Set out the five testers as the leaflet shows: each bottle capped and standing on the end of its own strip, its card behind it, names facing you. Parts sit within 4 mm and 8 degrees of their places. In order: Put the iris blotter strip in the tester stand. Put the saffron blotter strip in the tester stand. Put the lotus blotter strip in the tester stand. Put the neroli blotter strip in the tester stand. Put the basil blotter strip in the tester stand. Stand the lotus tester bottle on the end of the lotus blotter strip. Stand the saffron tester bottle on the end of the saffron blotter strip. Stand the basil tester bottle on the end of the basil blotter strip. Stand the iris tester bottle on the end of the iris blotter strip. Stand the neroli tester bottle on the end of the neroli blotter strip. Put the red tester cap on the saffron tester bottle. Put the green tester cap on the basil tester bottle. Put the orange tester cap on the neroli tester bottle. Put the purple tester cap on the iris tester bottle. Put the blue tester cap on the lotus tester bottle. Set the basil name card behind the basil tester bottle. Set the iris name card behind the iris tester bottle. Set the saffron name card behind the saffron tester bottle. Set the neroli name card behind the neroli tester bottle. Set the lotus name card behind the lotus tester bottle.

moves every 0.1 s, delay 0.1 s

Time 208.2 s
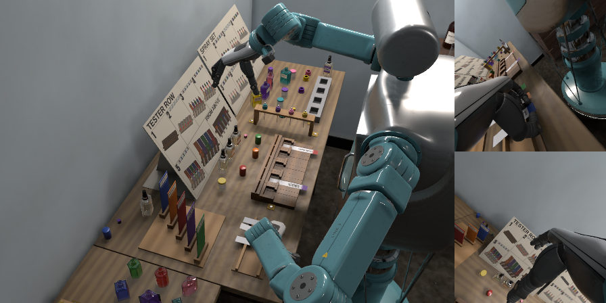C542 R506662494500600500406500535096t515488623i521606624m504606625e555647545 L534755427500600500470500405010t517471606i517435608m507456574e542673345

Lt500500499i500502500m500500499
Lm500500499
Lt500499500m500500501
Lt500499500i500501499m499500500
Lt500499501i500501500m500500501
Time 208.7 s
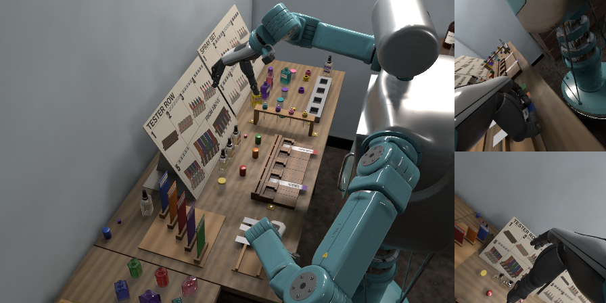C542 R506662494500600500406500535096t515488623i521606624m504606625e555647545 L534755427500600500470500405008t517470606i518437608m506456573e542673345

hold
Li500501500m500500499
Lt500499500m500500501
Lm500500499
Lm500500501
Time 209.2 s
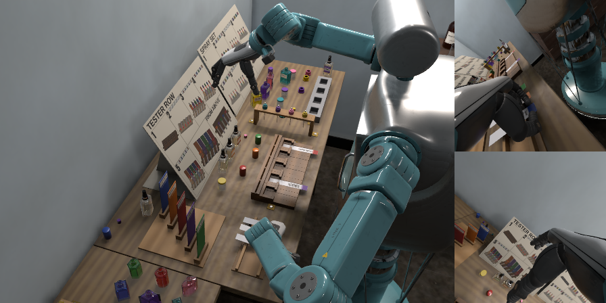C542 R506662494500600500406500535096t515488623i521606624m504606625e555647545 L534755427500600500470500405007t517469607i518438608m506457573e542673345

Lt500499499i500501499m500500499
Li500501500m500501500
hold
hold
Lm500501500
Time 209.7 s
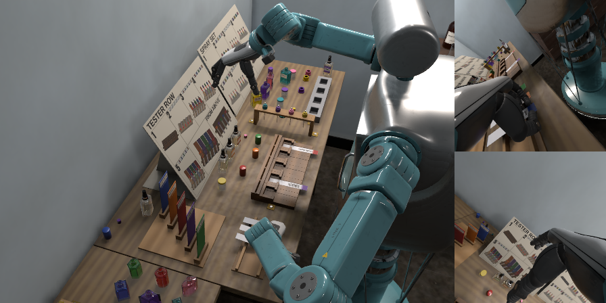C542 R506662494500600500406500535096t515488623i521606624m504606625e555647545 L534755427500600500470500405005t517468606i518438608m506457573e542673345

hold
hold
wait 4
L501484501
L502468504
L504461514
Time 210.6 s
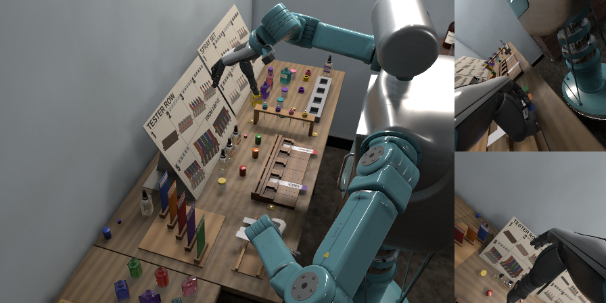C542 R506662494500600500406500535096t515488623i521606624m504606625e554647545 L534748427500600500470500405005t517468606i518438608m506458573e542671343

L508463527e487498509
L510476539
L512490547
L513497550
L512499551m500500501
